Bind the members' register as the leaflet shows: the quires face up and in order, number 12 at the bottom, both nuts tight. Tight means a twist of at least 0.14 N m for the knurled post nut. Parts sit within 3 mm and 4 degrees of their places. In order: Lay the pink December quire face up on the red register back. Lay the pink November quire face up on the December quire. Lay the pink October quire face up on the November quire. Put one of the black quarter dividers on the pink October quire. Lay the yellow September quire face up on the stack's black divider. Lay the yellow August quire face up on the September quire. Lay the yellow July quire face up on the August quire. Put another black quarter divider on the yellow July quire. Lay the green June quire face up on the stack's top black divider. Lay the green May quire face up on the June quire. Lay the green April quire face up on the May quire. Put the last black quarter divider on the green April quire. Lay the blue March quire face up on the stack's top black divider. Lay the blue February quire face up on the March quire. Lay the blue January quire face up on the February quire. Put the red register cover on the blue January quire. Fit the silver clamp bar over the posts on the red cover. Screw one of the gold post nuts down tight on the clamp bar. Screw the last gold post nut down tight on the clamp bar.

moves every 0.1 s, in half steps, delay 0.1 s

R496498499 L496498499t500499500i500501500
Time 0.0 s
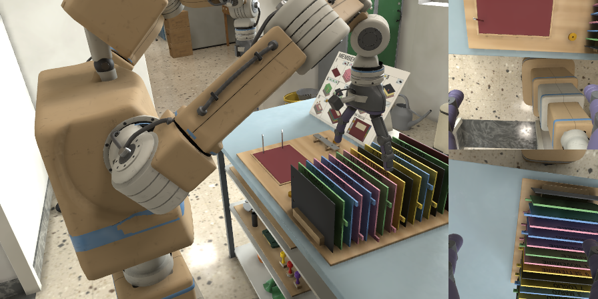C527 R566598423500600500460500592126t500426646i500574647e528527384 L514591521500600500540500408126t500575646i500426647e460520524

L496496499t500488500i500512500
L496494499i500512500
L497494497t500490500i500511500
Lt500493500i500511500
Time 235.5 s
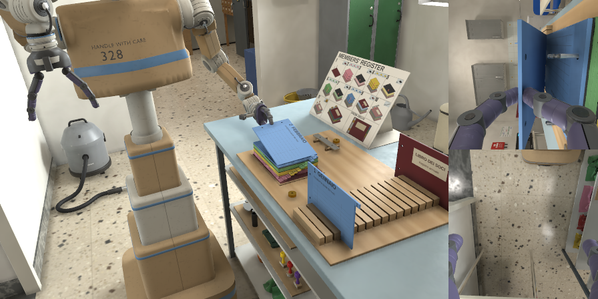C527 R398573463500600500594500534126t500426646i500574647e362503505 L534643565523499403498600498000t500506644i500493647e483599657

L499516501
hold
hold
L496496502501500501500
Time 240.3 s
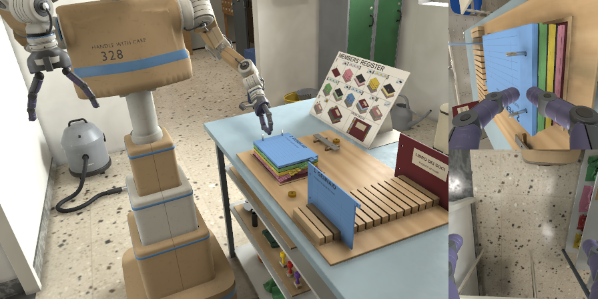C527 R398573463500600500594500534126t500426646i500574647e363503505 L532648570517554418481584551007t500511646i500488647e489587668

L514414439516522474500
L516414419520528467500
L518424402523532461500
L516438395523534461500
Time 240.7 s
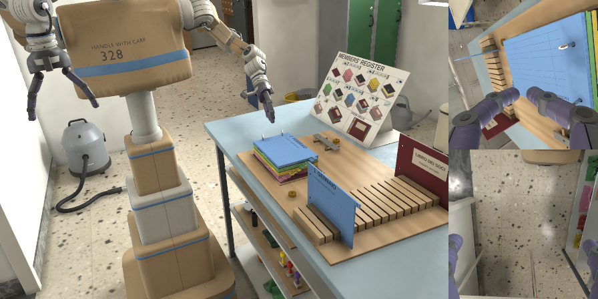C527 R398573463500600500594500534126t500426646i500574647e363503505 L535632558516560422503579561007t500512646i500488647e505582665

L518454388520536461500
L515470388517534464500
L515488399514530467500
L517502412512526467500e533516391
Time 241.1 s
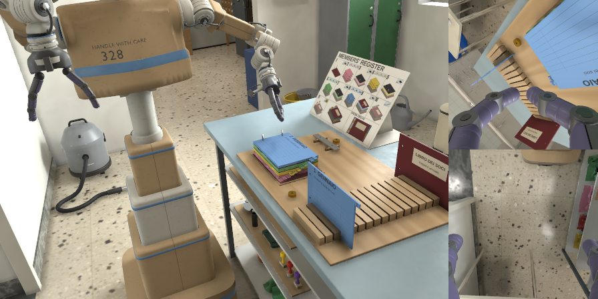C527 R398573463500600500594500534126t500426646i500574647e362503505 L539623534515567427540563567007t500512646i500488647e535575641

L513512410510526469500e499554395
L505528398510532466500
L505544384510536460500
L503558385507536457500
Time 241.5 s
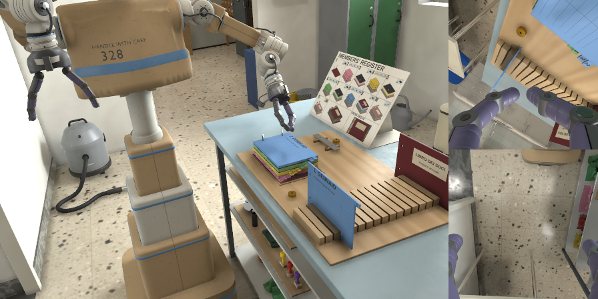C527 R398573463500600500594500534126t500426646i500574647e362503505 L544626515518569430566544561007t500512646i500488647e538582619

L501566397506536456500
L499570414506532456500
L498570432503528459500
L498564452500522467500
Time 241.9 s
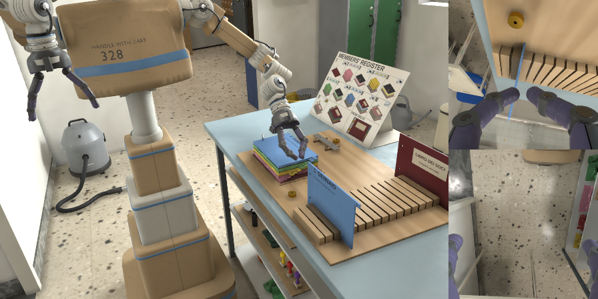C527 R398573463500600500594500534126t500426646i500574647e362503505 L546639492522567429589517543007t500512646i500488647e532590600

L499550469499516477500
L497530486501508487500
hold
L492500500
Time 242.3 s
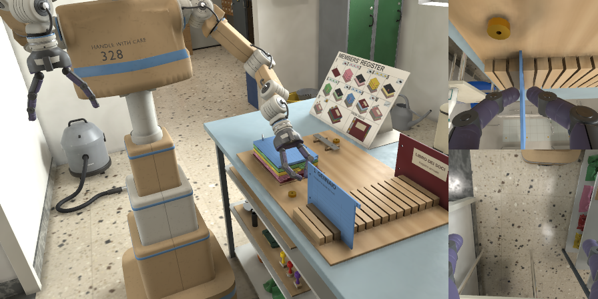C527 R398573463500600500594500534126t500426646i500574647e362503505 L547650485524565428595500532007t500512646i500488647e527592592

hold
hold
hold
hold
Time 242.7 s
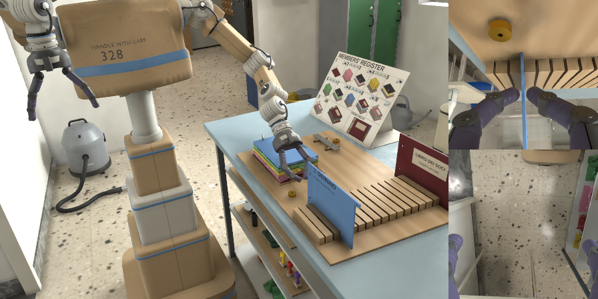C527 R398573463500600500594500534126t500426646i500574647e362503505 L547650484525564428595500532007t500512646i500488647e527593592

L494496503
hold
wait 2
L502496489
L506496476
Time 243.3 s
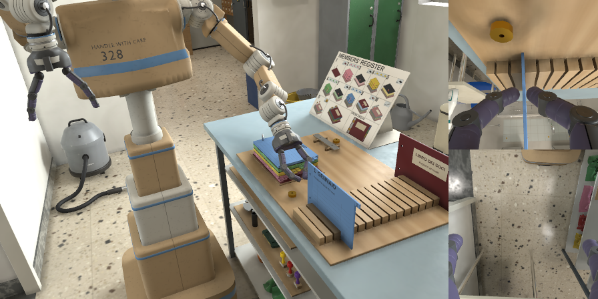C527 R398573463500600500594500534126t500426646i500574647e362503505 L546650485525564428595500532007t500512646i500488647e527593592

L507496469
L505496472
L505494477
L505494480
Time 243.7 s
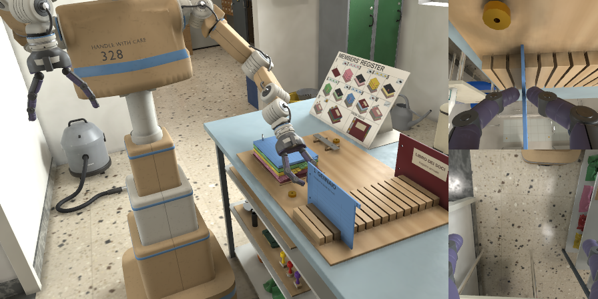C527 R398573463500600500594500534126t500426646i500574647e362503505 L548651479524564428595500532007t500512646i500488647e525592585

L504494484
L502496489
hold
hold
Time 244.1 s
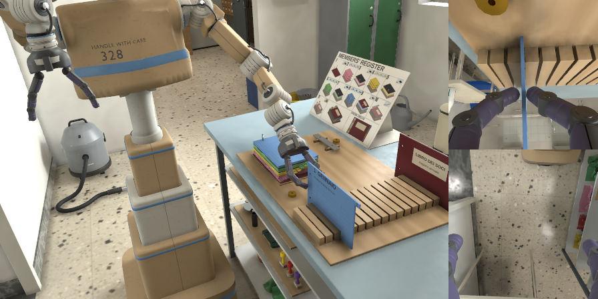C527 R398573463500600500594500534126t500426646i500574647e362503505 L550650475524564428595500532007t500512646i500488647e523590581

hold
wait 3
L499494501
hold
hold
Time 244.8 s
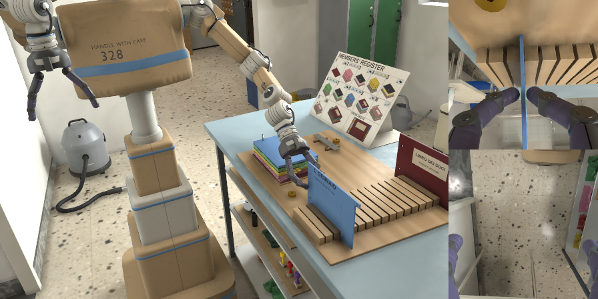C527 R398573463500600500594500534126t500426646i500574647e362503505 L550650474525564428595500532007t500512646i500488647e523590580

hold
Lt500496501i500506500
hold
Lt500495500i500506499
Lt500494497i500509496
Lt500483490i500526485
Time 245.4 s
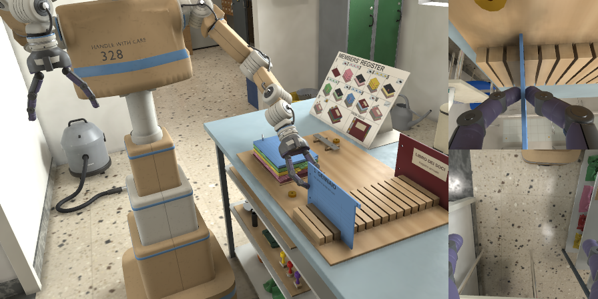C527 R398573463500600500594500534126t500426646i500574647e362503505 L550650474525564428595500532000t500509647i500492648e523590580

Lt500473482i500539471
L497486503t500471481i500542468
L496468504
L495446509501500501500
L495428511504500501500
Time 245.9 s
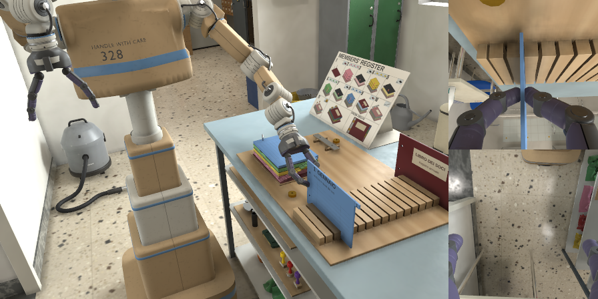C527 R398573463500600500594500534126t500426646i500574647e362503505 L550648474524564428595500532000t500507645i500493646e524590581

L495416511
L496410510504500501500
L496414510
L496428507504500501500
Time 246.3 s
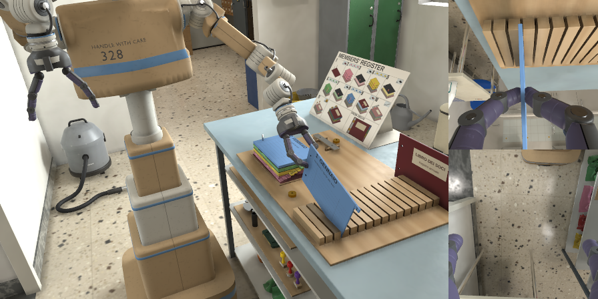C527 R398573463500600500594500534126t500426646i500574647e362503505 L549632476524567429595500532000t500505645i500495646e530585584

L496440507
L497442506
L496434507
L495424509
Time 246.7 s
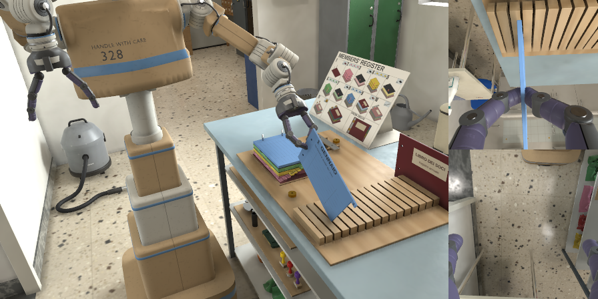C527 R398573463500600500594500534126t500426646i500574647e362503505 L549619478524568431595500532000t500505644i500496645e532581583

L493426513497498506500
L491446522492492520500
L490470531487486529500
L489486539487484532500
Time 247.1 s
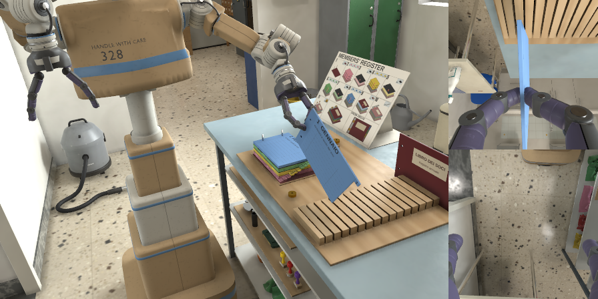C527 R398573463500600500594500534126t500426646i500574647e362503505 L548606480521567429594506534000t500505644i500495646e534578582

L486494547484484532500
L485500557483484530500
L484506564481484529500
L483510571481484529500t500475483i500541467
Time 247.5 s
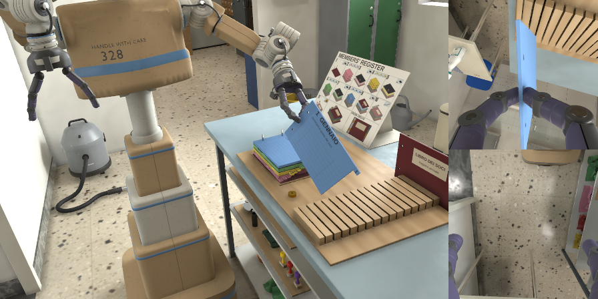C527 R398573463500600500594500534126t500426646i500574647e362503505 L546605490516563424585531543000t500505644i500493647e536582593

L481512576480484530500
L481516578478484529500
L481518581478484526500
L482520584477484525500
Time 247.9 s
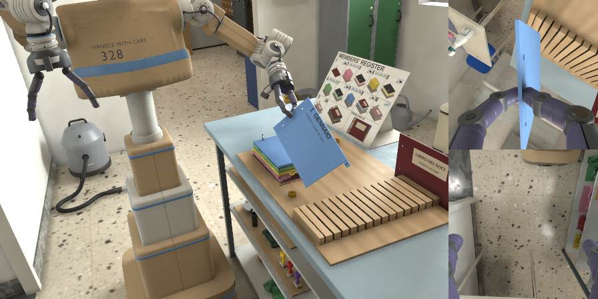C527 R398573463500600500594500534126t500426646i500574647e362503505 L542608505512555418570554547000t500506644i500493647e533589615

L482522587475484526500e420544609
L483524588474484525500
L483526585475484523500
L484528584475484523500
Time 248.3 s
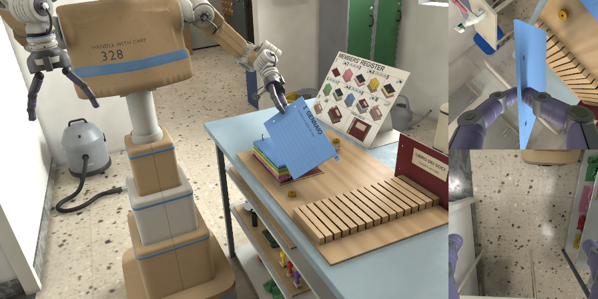C527 R398573463500600500594500534126t500426646i500574647e362503505 L539613522512543411553573543000t500505644i500492647e518596638

L484528581472486524500t500475485i500543466
L486528577472486524500
L486530577472486524500
L485528571474486522500
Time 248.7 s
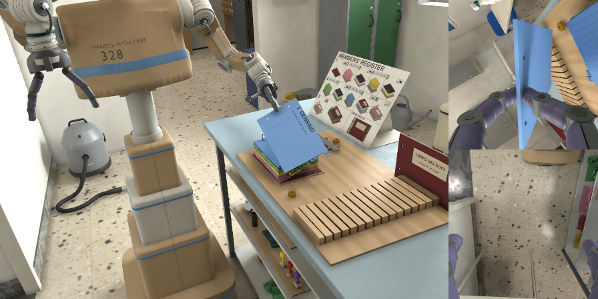C527 R398573463500600500594500534126t500426646i500574647e362503505 L536619540516529406534588533000t500505644i500492647e496599654

L485526568471486522500
L487526567471488522500
L486526561474490522500
L488528557475490521500t500476486i500544465
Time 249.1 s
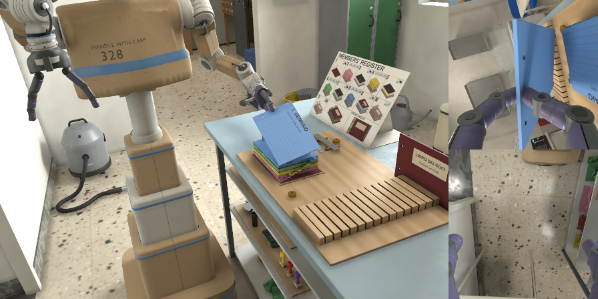C527 R398573463500600500594500534126t500426646i500574647e362503505 L534625554522513403516597517000t500505644i500492647e479597660

L488528551478492518500
L490526540482494513500
L491520527488496510500
L496508513
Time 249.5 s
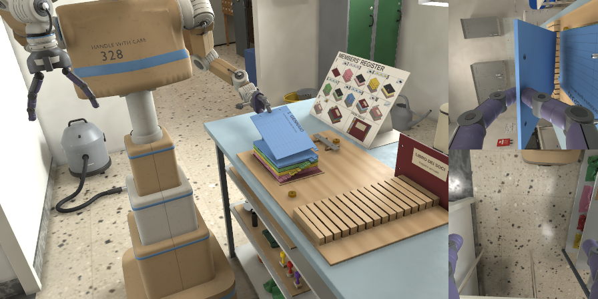C527 R398573463500600500594500534126t500426646i500574647e363503505 L532631565527501404502600502000t500505644i500492647e473597660

hold
Lt500477486i500544463
hold
hold
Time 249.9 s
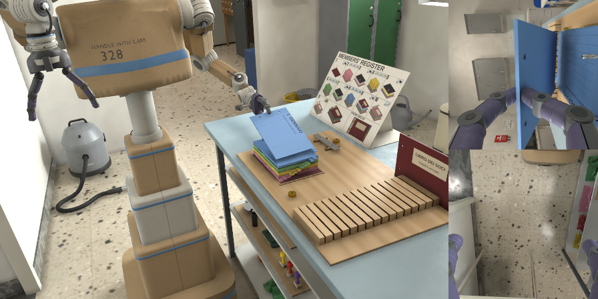C527 R398573463500600500594500534126t500426646i500574647e363503505 L532632567528500404500600500000t500505644i500492647e472597660

hold
L497498500
hold
hold
hold
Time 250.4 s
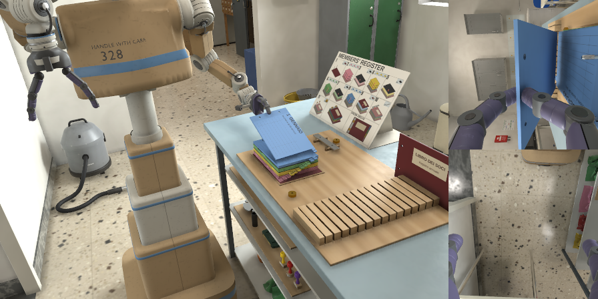C527 R398573463500600500594500534126t500426646i500574647e363503505 L532632566528500404500600500000t500505644i500492647e472597659

L505498494499504501500
L514502488497506503500
L511514491497506503500
L504526498
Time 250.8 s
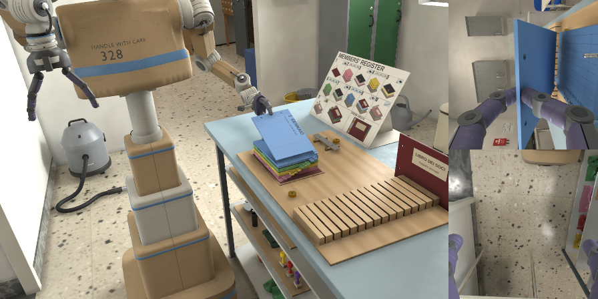C527 R398573463500600500594500534126t500426646i500574647e363503505 L534633565525499403498600499000t500505644i500492647e475598659

L499540501500500500500t500477487i500544462
L496552502
L496548502
L497538500
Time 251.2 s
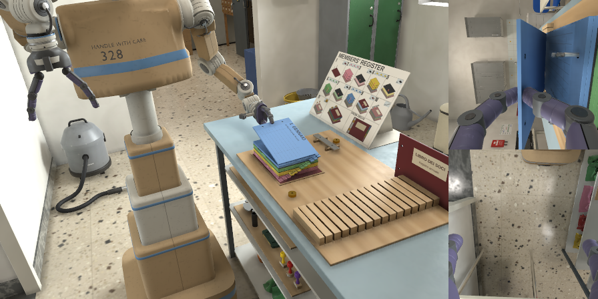C527 R398573463500600500594500534126t500426646i500574647e362503505 L534643565524499403498600499000t500506644i500492647e479601655

L499520501
L499506501
hold
hold
L499498501501502501500
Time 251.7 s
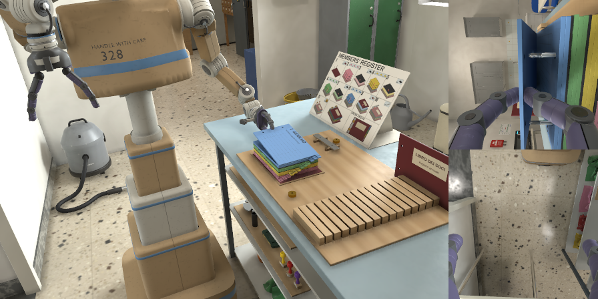C527 R398573463500600500594500534126t500426646i500574647e362503505 L534647565524499403498600499000t500506645i500493647e482602653

L500502503
L499506501500502500500
L497506500
L497504500
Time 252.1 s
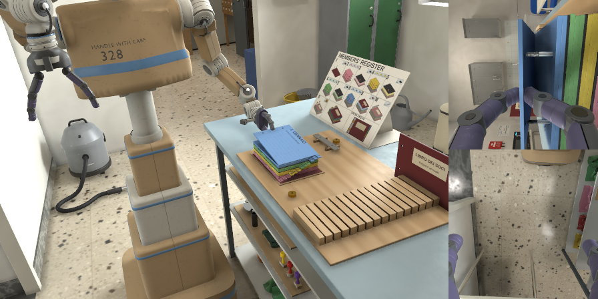C527 R398573463500600500594500534126t500426646i500574647e362503505 L534648565523500403498600499000t500506645i500493646e483602653

L497506503
hold
hold
L499504501
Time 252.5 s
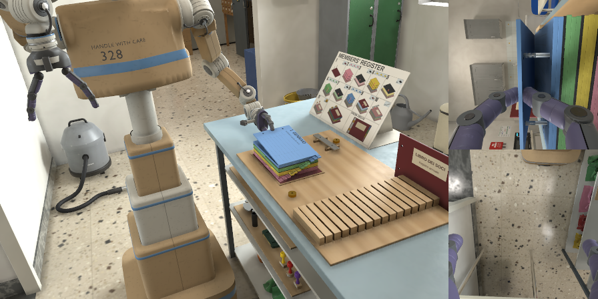C527 R397573463500600500594500534126t500426646i500574647e363503505 L534649565523499403498600499000t500505645i500492647e484603652

hold
L499500501
L499482501
L499460501
L497440503i500545461
L497432503
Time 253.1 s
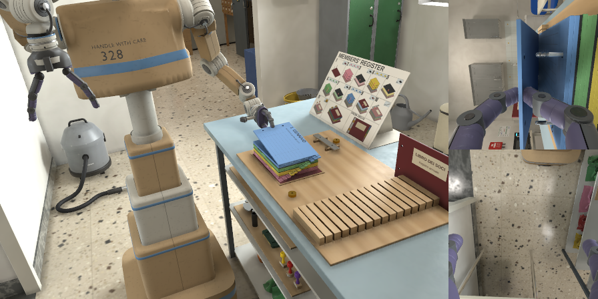C527 R398573463500600500594500534126t500426646i500574647e363503505 L534644564523500403498600500000t500506645i500492647e482601654

L497436503
L497450503
L497470500
hold
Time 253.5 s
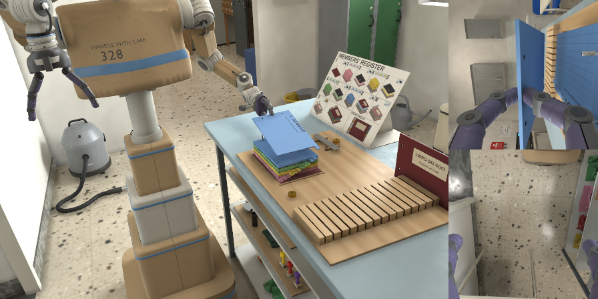C527 R398573463500600500594500534126t500426646i500574647e362503505 L534632565523501403497600500000t500506645i500492647e478598659

L499496501
hold
L497500503
L497514503
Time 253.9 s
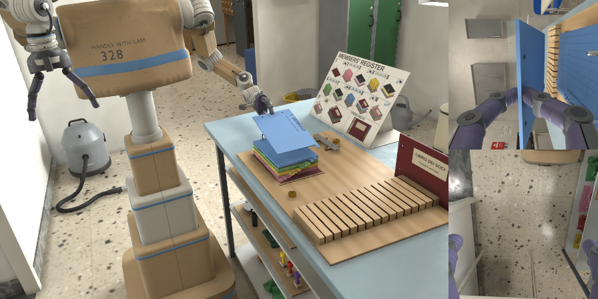C527 R398573463500600500594500534126t500426646i500574647e363503505 L534632565523500403498600500000t500506645i500492647e477598659

L496530504499502499500
L497544503
L497552500
L497546500
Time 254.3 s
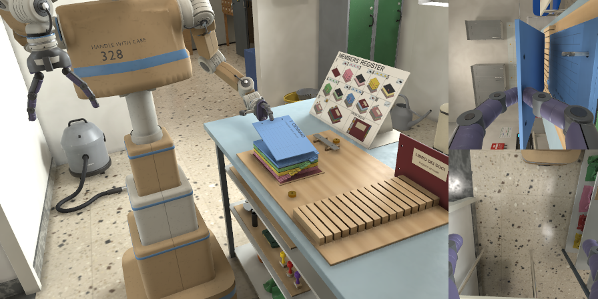C527 R398573463500600500594500534126t500426646i500574647e362503505 L534640565522500403498600499000t500506645i500492647e480599657

L497536503
L497518503
hold
hold
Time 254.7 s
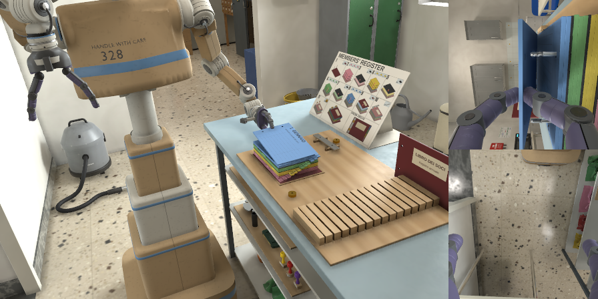C527 R398573463500600500594500534126t500426646i500574647e362503505 L534647565522499403498600499000t500506645i500492647e483602654

hold
L497500500500502503500
L494504500499504504500
L494506500
L496506502
L499506501
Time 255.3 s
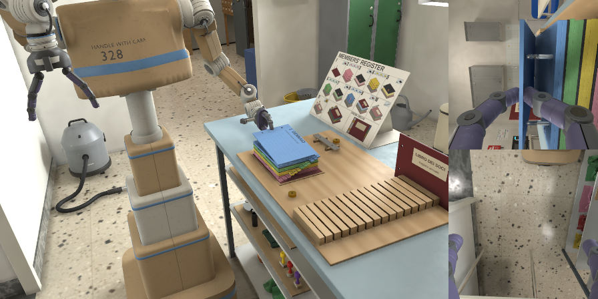C527 R398573463500600500594500534126t500426646i500574647e362503505 L534648565521499402496600499000t500506645i500493646e485602653

L499506501
hold
hold
hold
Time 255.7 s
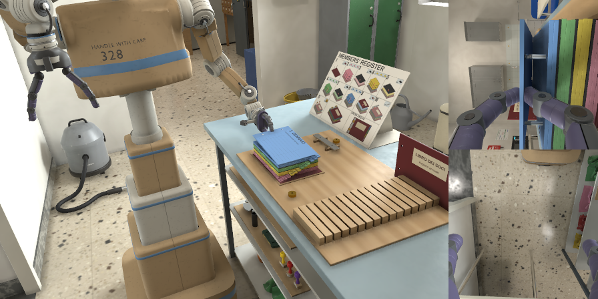C527 R398573463500600500594500534126t500426646i500574647e362503505 L534649565521499402496600499000t500506645i500493646e485602652

L497500500506500503500t500487494i500526484
L499502499514500505500t500499500i500501500
L499498499523500508500t500502500i500498500
L499496499531500510500t500503500i500497500
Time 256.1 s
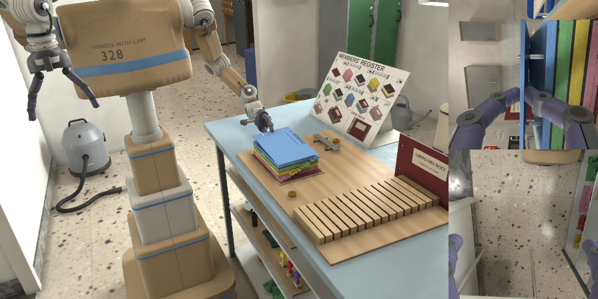C527 R398573463500600500594500534126t500426646i500574647e362503505 L534650565521504402494600503000t500507646i500492647e485602653

L500494497534500510500i500499499
L500492497534500510500
L500492497536500512500t500503500
L500492497536500512500
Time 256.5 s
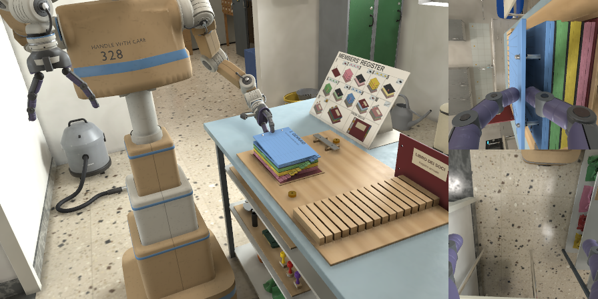C527 R398573463500600500594500534126t500426646i500574647e363503505 L534650564519529406487596527004t500509645i500489646e483597659

L500492500531500510500e520490508
L496494504526500508500
L492496514517500505500
L491498524506500503500t500499500
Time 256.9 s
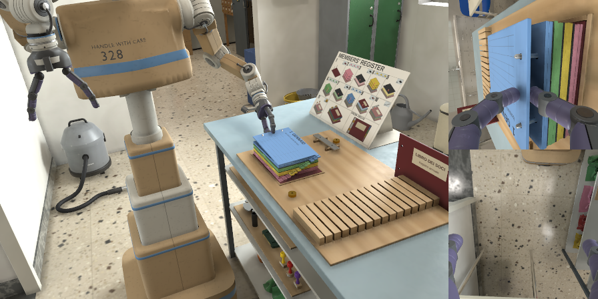C527 R398573463500600500594500534126t500426646i500574647e363503505 L534650564516551416480585548006t500512645i500489646e486595661

L488504530
L488506527
L491504519
hold
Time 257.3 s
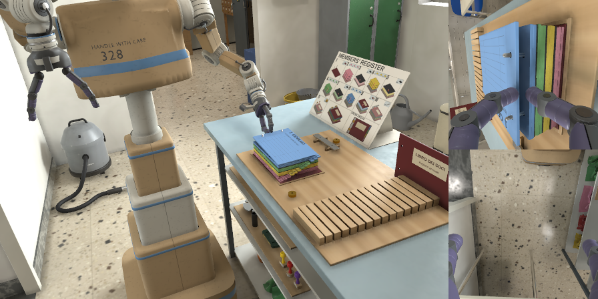C527 R398573463500600500594500534126t500426646i500574647e362503505 L532651570516554417479584550007t500511645i500487647e484592664

Li500504499
Li500505499
hold
hold
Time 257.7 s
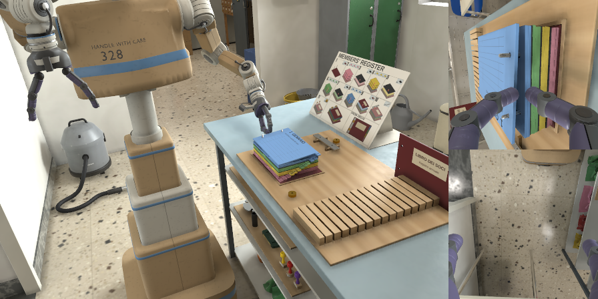C527 R398573463500600500594500534126t500426646i500574647e363503505 L532651571516554417479584550006t500511645i500488647e484592665

L500496497t500501500i500499500
L500498494
L501498493
L500498494
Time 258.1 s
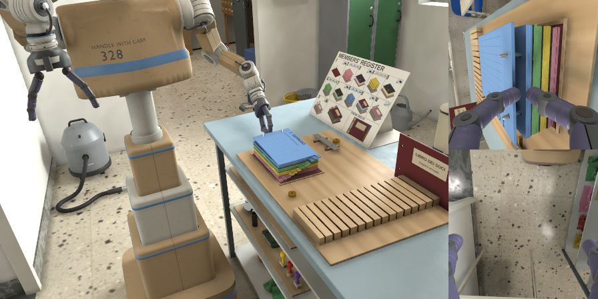C527 R398573463500600500594500534126t500426646i500574647e363503505 L532651570516554417479584550005t500511645i500489646e484592664

Lt500500501
L497496500
hold
hold
L489486512
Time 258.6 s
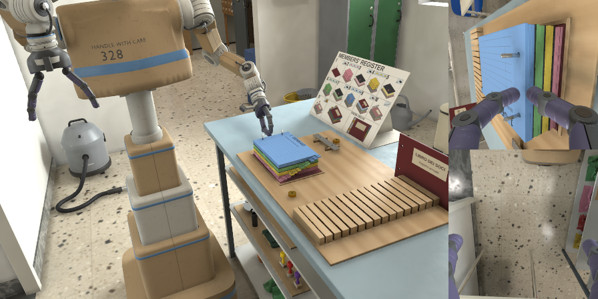C527 R398573463500600500594500534126t500426646i500574647e363503505 L532651569516554417479584550006t500512646i500489646e485593664

L481472520501500496500
L475458515505502486500
L476452499509502473500
L487456485514504461500
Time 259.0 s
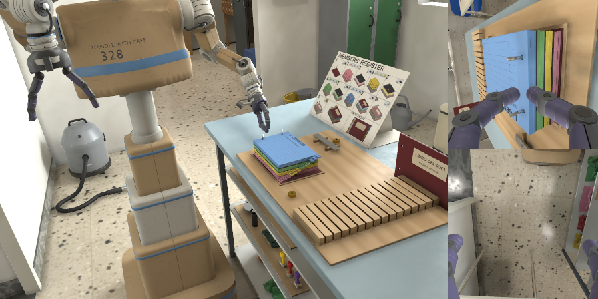C527 R398573463500600500594500534126t500426646i500574647e362503505 L530647572518555418483584552006t500512646i500489646e481589667

L499464475518504454500
L512474467522504450500
L517482467525506450500
L526488467527506451500
